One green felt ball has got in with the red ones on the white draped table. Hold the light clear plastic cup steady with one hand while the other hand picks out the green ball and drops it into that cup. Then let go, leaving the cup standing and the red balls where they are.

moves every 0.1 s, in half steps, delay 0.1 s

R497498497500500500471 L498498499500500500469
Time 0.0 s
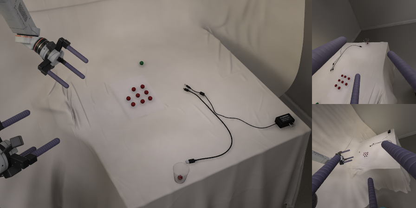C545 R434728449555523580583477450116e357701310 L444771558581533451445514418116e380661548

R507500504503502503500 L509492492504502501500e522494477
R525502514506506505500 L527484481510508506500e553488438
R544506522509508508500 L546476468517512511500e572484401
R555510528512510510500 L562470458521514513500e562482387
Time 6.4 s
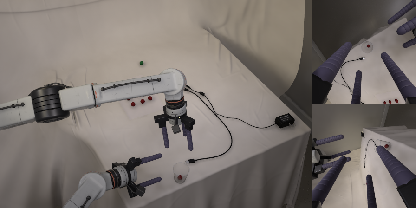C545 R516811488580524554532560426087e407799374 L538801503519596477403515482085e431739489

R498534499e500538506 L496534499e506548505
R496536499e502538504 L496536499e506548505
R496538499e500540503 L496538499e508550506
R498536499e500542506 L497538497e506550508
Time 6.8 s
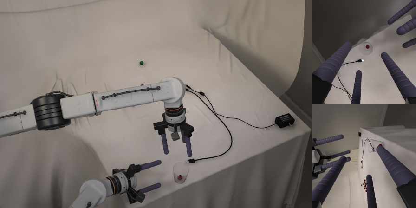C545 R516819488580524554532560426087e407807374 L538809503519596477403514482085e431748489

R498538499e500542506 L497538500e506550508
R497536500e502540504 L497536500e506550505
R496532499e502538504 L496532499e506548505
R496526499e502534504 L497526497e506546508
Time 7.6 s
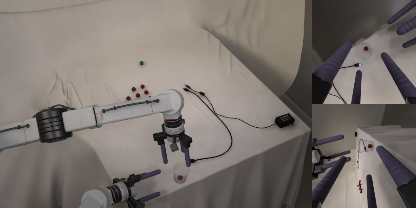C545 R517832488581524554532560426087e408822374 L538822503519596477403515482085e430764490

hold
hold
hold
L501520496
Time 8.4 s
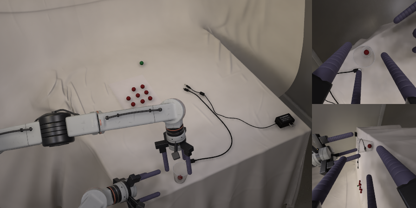C545 R516832488580524554532560426087e408822374 L540834500518596477403514482085e433768489

L508542491
L502524494
L500514494
L498504496
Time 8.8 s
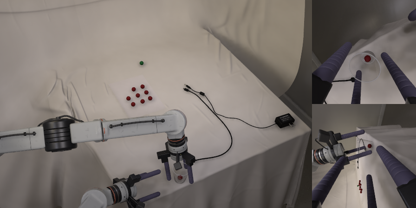C545 R516832488580524554532560426087e408822374 L542843499519596478403515481085e435773487

hold
L497498500
hold
L496498499500500500472
hold
L497496497
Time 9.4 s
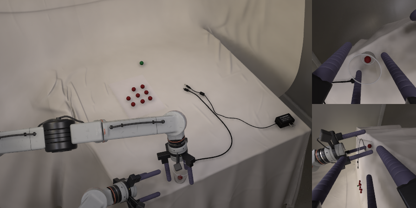C545 R516832488580524554532560426087e408822374 L542844499519596478403515481085e435773487

hold
hold
hold
hold
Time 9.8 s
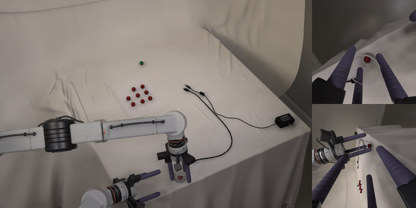C545 R516832488580524554532560426087e408822374 L542843498519596478403515481059e435773487

hold
L497496500
L496490499
L490482497e500502494
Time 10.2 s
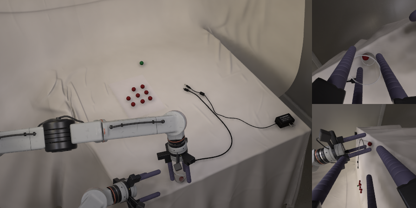C545 R516832488580524554532560426087e408822374 L542843499519596478403515481059e435773487

L481478494
L474482491
L469488490
L468498488
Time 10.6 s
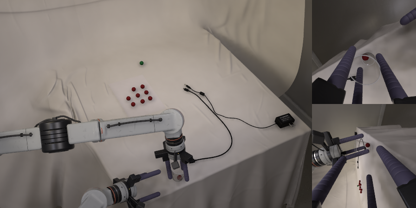C545 R516832488580524554532560426087e408822374 L539840498519596478403515481059e432769483

L467506490
L475512492
L484514494
L490512497
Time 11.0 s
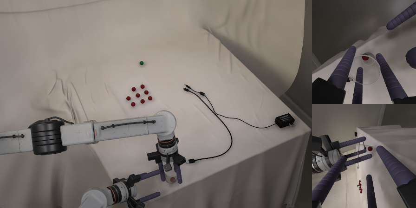C545 R516832488580524554532560426087e408822374 L533841496519596478403515481059e428765477

L494506498
L496502499
hold
hold
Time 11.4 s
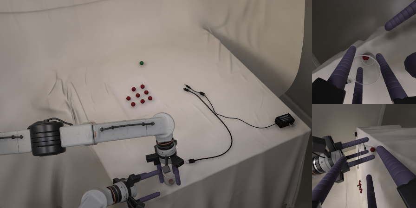C545 R516832488580524554532560426087e408822374 L532843495519596478403515481059e428765476

L498498499
hold
hold
hold
L497498500500500500525
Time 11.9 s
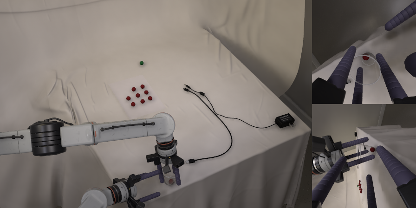C545 R516832488580524554532560426087e408822374 L532843495519596478403515481059e428765476

hold
hold
hold
L497496497
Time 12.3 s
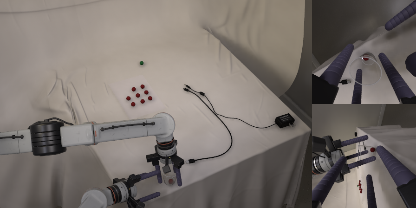C545 R516832488580524554532560426087e408822374 L532843495519596478403515481083e428765477

L494486500
L490470505
L485448514
L482430521
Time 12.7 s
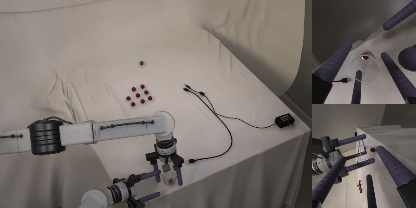C545 R516832488580524554532560426087e408822374 L531839496519596478403515481084e426761477

L477420536e487472521
L473418553500498500500e488472526
L471426567500490497500
L471438580501478493500
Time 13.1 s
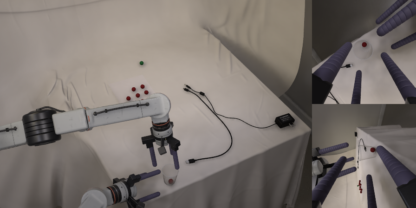C545 R516832488580524554532560426087e408822374 L527824504519596478403515480084e423755481

L470452587499472492500
L470462593499470492500e485480514
L472474600501470490500e491488513
L472480600501470490500e494488519
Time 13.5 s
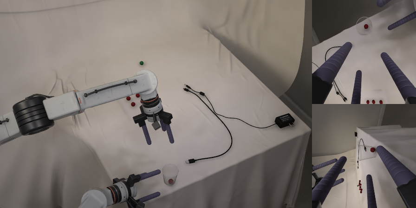C545 R516832488580524554532560426087e408822374 L521813524529594482410521462084e418747484

L473484603499470492500e496492520
L473490603501470490500
L474494601501470490500
L473496603501470490500e505502528
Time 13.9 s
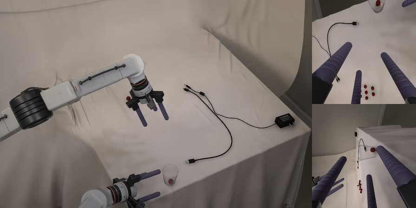C545 R516832488580524554532560426087e408822374 L515811547539591490423527442084e416744489

L473498603501470490500e511506528
L474502604501470490500e512508532
L474504604502470491500e513510534
L474506604502468491500e513512537
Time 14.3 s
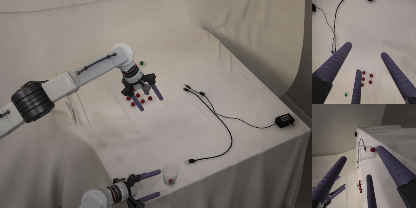C545 R516832488580524554532560426087e408822374 L509811573548588501443532424084e417744498

L475506603501468490500e513514540
L474508604501470490500e516516543
L474510604501470490500e516520546
L475512603501470490500e515522547
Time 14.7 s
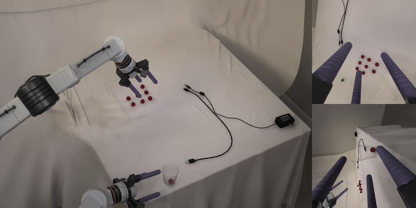C545 R516832488580524554532560426087e408822374 L504813597552584512464535413084e419746507

L475514603501470490500e517526548
L477516604501470490500e517528551
L477518604501470490500e515532553
L478522602501468490500e515538553
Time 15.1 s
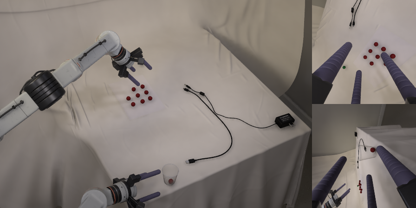C545 R516832488580524554532560426087e408822374 L499817617554581522485536408084e421750516

L480524601502468489500e514540554
L481524602502470489500e513546556
L482528601501470490500e515554560
L484534599501470490500e512558560
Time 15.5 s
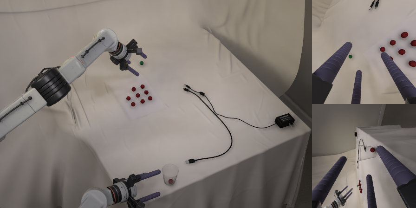C545 R516832488580524554532560426087e408822374 L495823641553577535509536407084e423758528

L489536590501472490500e509560557
L493538579502476491500e507562553
L502536557502484494500e505556544
L505532534e501544535
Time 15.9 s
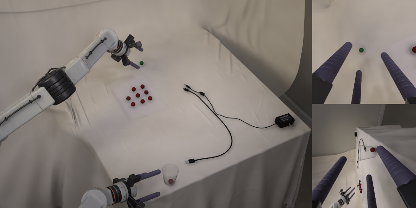C545 R516832488580524554532560426087e408822374 L493832661549574545531534411084e424770541

L505518515e500530521
hold
hold
hold
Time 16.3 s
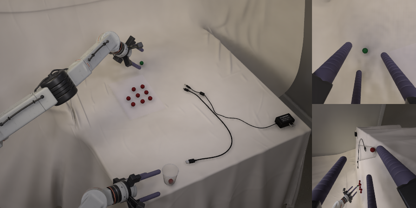C545 R516832488580524554532560426087e408822374 L494837666549574547533534412084e424775546

L498498499
R503498503 L498498499500500500460
R518504513 L497498497500500500460
R533508526 L497496497501500498460
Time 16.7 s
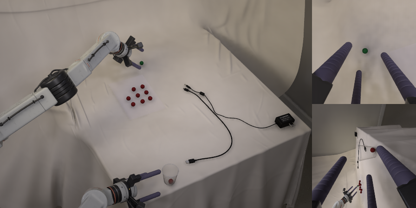C545 R517832488580524554532560426087e408822374 L494837666549574547533534412084e424775546

R544512532 L497498500501500498460
R548512533 L498498499500500500473
R546510532500502500500
R538508527
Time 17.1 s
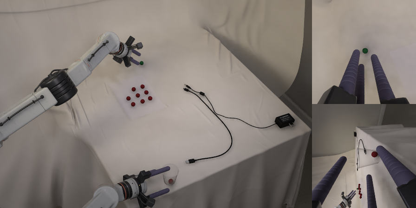C545 R527836495580524554532560426087e409821388 L494837666549573548534535412030e424775546

R527504521
R518502510
R507498504
R500498500
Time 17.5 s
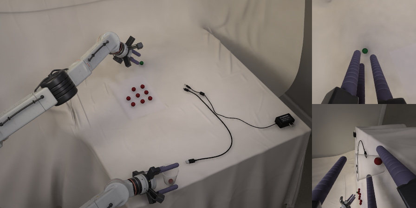C545 R534838501581525554531560426087e407818402 L494837666549573548534535412030e424775546

hold
hold
hold
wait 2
R493496496 L498494499
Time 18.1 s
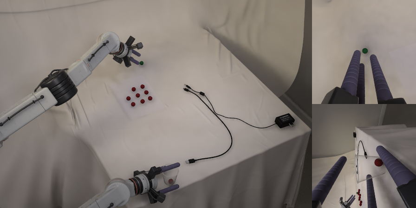C545 R535838501581524554531560426087e407818403 L494837666549573548534535412030e424775546

hold
hold
hold
R496498499500500500468 L509514508
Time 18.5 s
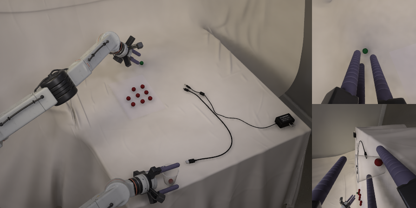C545 R534837500581524554531560426087e407818402 L494836666549573548534535412030e424775546

R496500499 L520532517
L522538521498500499500
L518530518
L512518510
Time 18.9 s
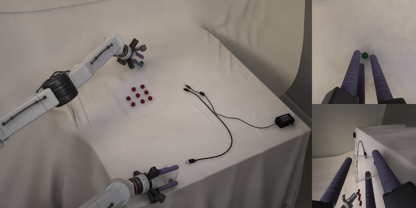C545 R534838501581525554531560426060e407818403 L498844670549574547534534412030e424782551

L507508504
hold
hold
hold
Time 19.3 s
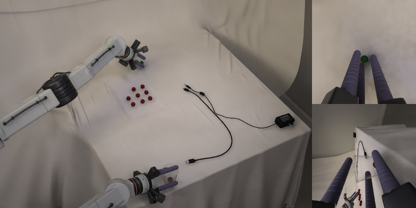C545 R534838500581525554531560426058e407818403 L500846671549573547534534412030e423787555

L500500500501502498500
L502502501
hold
hold
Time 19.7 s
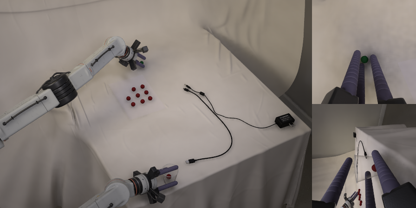C545 R534838500581525554531560426058e407818403 L500846672550573547533534412030e423787555

L499502502500500500482
hold
hold
hold
hold
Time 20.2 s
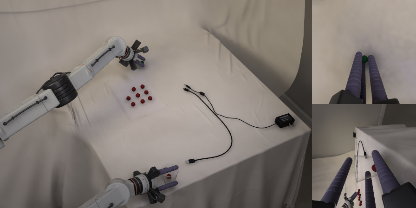C545 R534838501581525554531560426058e407818403 L500846672549573547533534412018e423787555

hold
hold
L497498497501500498496
hold
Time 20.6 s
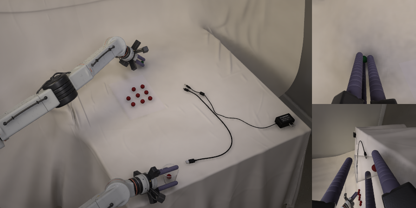C545 R534838501581525554531560426058e407818403 L500846672549573547533534412014e423787555

hold
hold
hold
L499478483497500500500
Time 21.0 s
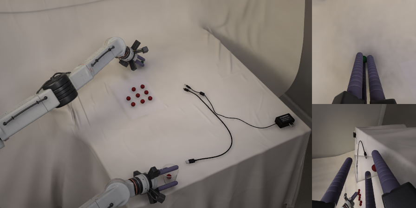C545 R534838501581525554531560426058e407818403 L500846672550573548533535412014e423787555

L501462464
L506454437e525460440
L510458414500502500500e530454418
L515464400500508500500e523450417
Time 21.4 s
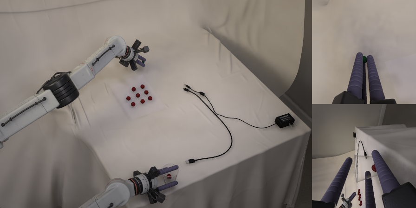C545 R534838501581525554531560426058e407818403 L502839662550573547533534412014e426780547

R494498498 L515470397500516500500e511448425
L516476395500520500500e503452432
L516480392500522500500e499456433
L517482391500522500500e495460438
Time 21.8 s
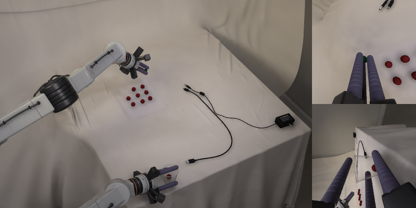C545 R534838501581525554531560426058e407818403 L506834639556572541522534409014e428766528

R496498499 L518482389498522499500e493462441
L517482391497520500500e490466444
L517486391497520500500e489470446
L517488391500522500500e487474447
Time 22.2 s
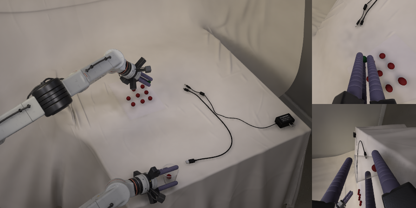C545 R534838501581525554531560426058e407818403 L510830616562572531508534406014e426756514

L518488389500522500500e486478449
L517486391498522499500e486480449
L515488390498522499500e486482451
L515488390500522500500e485484453
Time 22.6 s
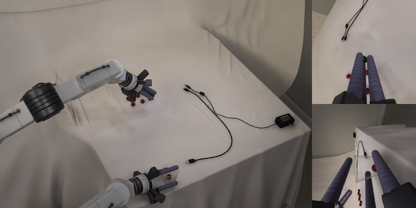C545 R534838501581525554531560426058e407818403 L514828592567571521493534406014e422750501

L517490391500522500500e484488454
L517490391498522499500e484490457
L516490392498520499500e484492457
L514492391500520500500e485492459
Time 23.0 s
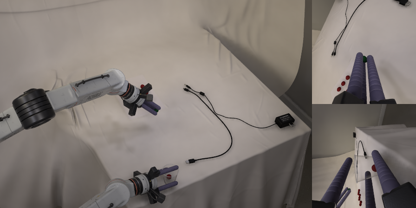C545 R534838501581525554531560426058e407818403 L518826567570571510478534409014e417746489

L514492391500522500500e486496461
L514492391498522499500e486498464
L516494392498522499500e487500466
L514494391500522500500e487500466
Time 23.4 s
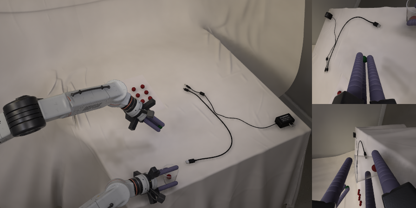C545 R534838501581525554531560426058e407818403 L522825543571570499464535413014e413744479

L514496391500520500500e489502467
L514496391500520497500e490506468
L514498394500522497500e490500481
L511500404498520499500e490492499
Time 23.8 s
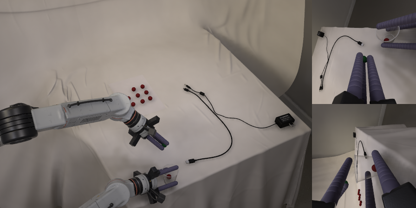C545 R534838501581525554531560426058e407818403 L526825519571570488451536420014e409743470

L509500418498516499500e492488509
L505502441500512500500e494488516
L503502460500508500500e500494513
L500500479
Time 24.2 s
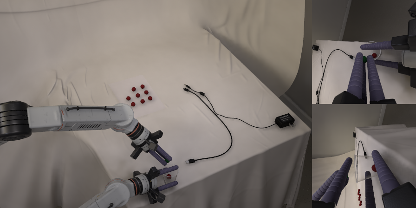C545 R534838501581525554531560426058e407818403 L528826502569569480443536426014e405740471

hold
hold
L498498499
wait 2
L497496500500500500516
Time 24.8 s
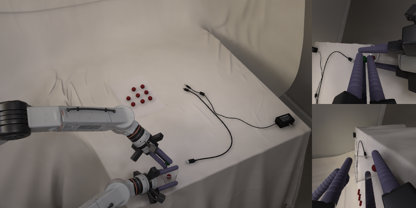C545 R534838501581525554531560426058e407818403 L528826501569569479442535426014e405740471

hold
hold
hold
hold
hold
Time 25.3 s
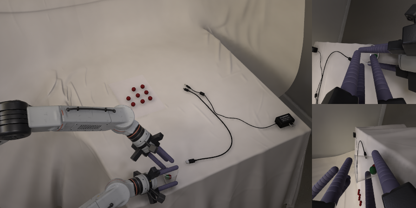C545 R534838501581525554531560426058e407818403 L528826502569569479442535426030e405740471

L497496497502504501500
L494492498505510507500
L493488499510516513500
L491486498511522518500
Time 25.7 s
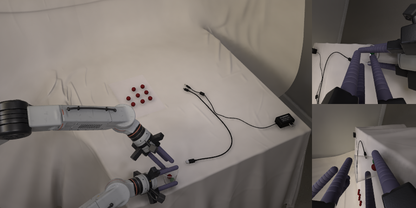C545 R534838501581525554531560426058e407818403 L528826501567571478439535429030e406740472

L490484499514526520500
L490482499513526522500
L490482499513526522500e531520519
L494482500515528523500
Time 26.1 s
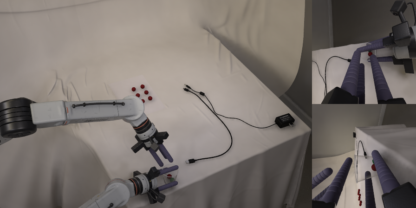C545 R534838501581525554531560426058e407818403 L526823501551582475422531445030e409741475

L498484499515528523500
L502486501513526522500
L503488500513524519500
L503492500511520515500
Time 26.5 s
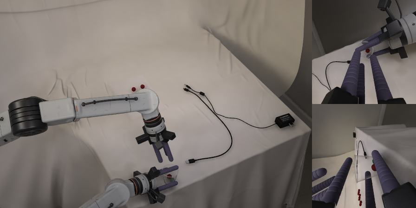C545 R534838501581525554531560426058e407818403 L526820502530592476408521466030e416746481

L501494498507514511500
L500496500
hold
R494496498
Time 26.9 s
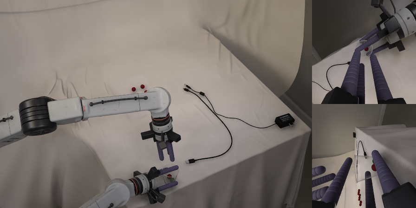C545 R534838501581525554531560426058e407818403 L527819502520596478404514477030e420750485

hold
R494498498501500498528 L497496497500500500540
L497498497500500500540
R496498499500500500500 L498498499500500500540
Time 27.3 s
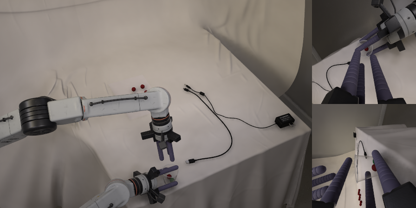C545 R534838500581524554531560426068e407818403 L527819502520596478404514477030e420750485

L497496500500500500540
L497496500501500498533
hold
L497498497500500500500
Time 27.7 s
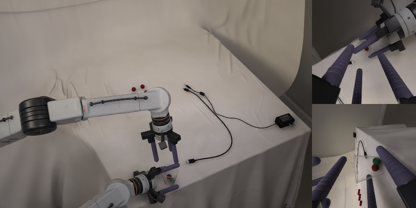C545 R534838501581524554531560426086e407818403 L527819502520596479404515477070e420750485

hold
hold
hold
hold
